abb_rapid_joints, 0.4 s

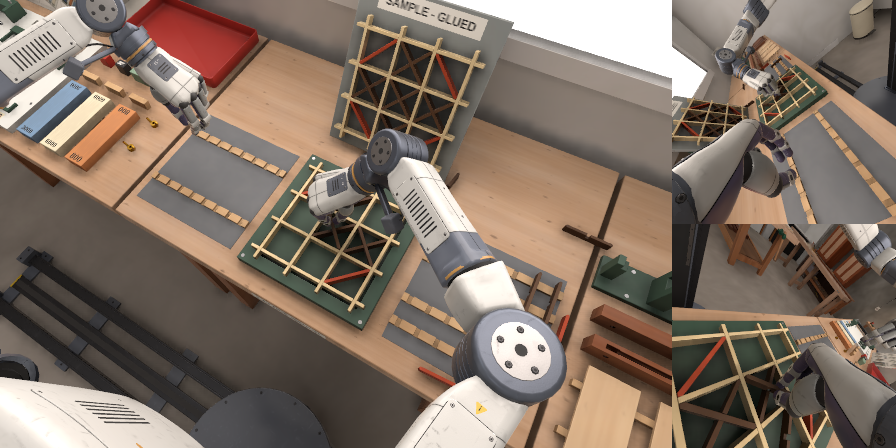R joints 82 16 -90 68 123 -73 -84, 541 29 45, 3 9 -100, -60 80 6, 0, tips 14 36 124, 17 52 126, 6 43 67, -10 40 60, -20 39 54. L joints 91 62 -87 76 126 -83 -76, 550 348 138, 0 0 -100, -2 100 0, 17, tips 15 -31 124, 24 -62 125, 6 -62 125, -10 -40 66, -21 -39 59. Torso joints 655. Camera 262 -196 740, 36 27 -89, 52 -85 -5
T_ROB_R: MoveAbsJ [81.7,16.3,-90.1,67.9,123.0,-72.9,-84.2], vmax, fine, tool0;
T_ROB_R: g_MoveTo 0.0;
T_ROB_R: Set_thumb [14.3,35.8,124.2];
T_ROB_R: Set_index [16.8,51.5,125.5];
T_ROB_R: Set_middle [6.3,43.2,66.5];
T_ROB_R: Set_ring [-9.7,39.9,59.5];
T_ROB_R: Set_little [-20.3,38.5,54.1];
T_ROB_L: MoveAbsJ [90.6,61.6,-87.4,76.1,125.5,-83.2,-75.8], vmax, fine, tool0;
T_ROB_L: g_MoveTo 16.5;
T_ROB_L: Set_thumb [14.9,-30.8,124.3];
T_ROB_L: Set_index [23.8,-62.2,125.2];
T_ROB_L: Set_middle [6.5,-62.4,124.7];
T_ROB_L: Set_ring [-10.0,-39.9,66.4];
T_ROB_L: Set_little [-21.5,-39.2,59.4];
Set_torso [655.0];

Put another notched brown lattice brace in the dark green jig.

T_ROB_R: MoveAbsJ [81.8,14.7,-90.5,65.5,123.2,-74.6,-83.8], vmax, fine, tool0;
T_ROB_R: Set_thumb [16.2,47.4,121.4];
T_ROB_R: Set_index [17.6,46.3,123.5];
T_ROB_R: Set_middle [6.3,43.2,66.4];
T_ROB_R: Set_ring [-9.9,40.2,60.0];
T_ROB_R: Set_little [-19.9,38.9,54.0];
T_ROB_L: MoveAbsJ [90.6,61.6,-87.4,76.1,125.5,-83.2,-75.7], vmax, fine, tool0;
T_ROB_L: g_MoveTo 16.4;
T_ROB_L: Set_thumb [14.8,-30.9,124.3];
T_ROB_L: Set_index [23.9,-62.6,125.4];
T_ROB_L: Set_middle [6.5,-62.3,124.8];
T_ROB_L: Set_little [-21.1,-39.1,59.0];
